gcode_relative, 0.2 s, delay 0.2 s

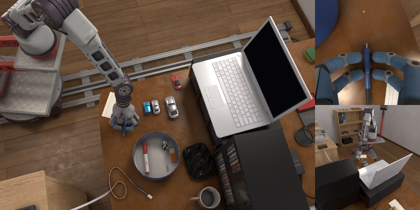R 761 -364 13, -1 -42 -91, -100 3 -1, 17, tips 18 -16 130, 18 16 130, -18 16 130, -18 -15 130. Base. Camera 934 -716 1254, -2 35 -93, 100 8 0

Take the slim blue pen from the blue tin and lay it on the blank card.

G91 G1 X0.2 Y-0.2 Z-0.8 A0.0 B0.0 C0.0 S16.8
